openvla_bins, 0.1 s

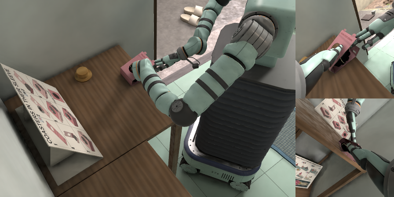R 66 -127 1479, -38 61 69, -90 -9 -42, 24, tips 47 87 63, 22 120 81, 4 127 87. L -13 -74 1398, 26 57 78, 53 59 -61, 26, tips 47 -87 63, 22 -121 81, 5 -130 84. Base. Camera 1906, -2 -59 -80

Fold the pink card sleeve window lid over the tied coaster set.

136 121 138 127 124 127 80 128 128 128 128 128 128 128 128 128 127 129 129 127 126 133 74 128 128 128 128 128 128 128 128 128 128 128 128
